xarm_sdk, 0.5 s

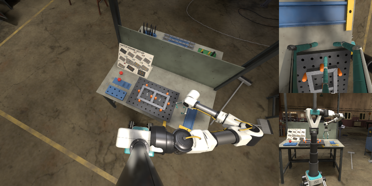R 321 -389 941, -13 -2 -99, -60 79 6, 62, tips 0 -38 200, 32 19 200, -32 19 199. Base. Camera 29 -6 2042, 36 4 -93, 11 -99 -1
arm.set_servo_cartesian([320.9, -388.9, 941.1, 176.3, -6.7, -142.3])
arm.set_gripper_position(303)
arm.move_thumb(0.0, -37.8, 199.6)
arm.move_index(32.3, 18.8, 199.6)
arm.move_middle(-32.3, 18.9, 199.4)
base.move(0.0, 0.0, 0.0)

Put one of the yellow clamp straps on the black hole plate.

arm.set_servo_cartesian([242.5, -458.0, 925.4, 177.9, -2.2, -120.7])
arm.set_gripper_position(316)
arm.move_thumb(0.0, -38.8, 199.7)
arm.move_index(33.9, 19.8, 199.5)
arm.move_middle(-34.0, 19.8, 199.4)
